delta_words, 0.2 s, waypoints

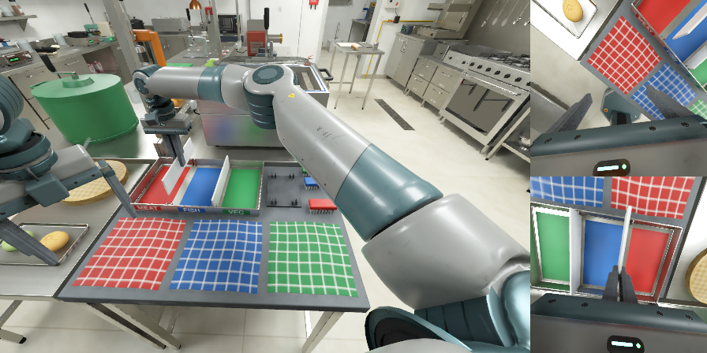R -289 423 556, 0 100 -1, -100 0 5, 5. L -334 347 229, 0 100 0, 68 0 74, 128. Base. Camera 541, 0 66 75, 100 0 0

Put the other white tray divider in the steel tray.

R left 14 down 23 away 2 tipaway 0 close 5 L right 0 B500500500
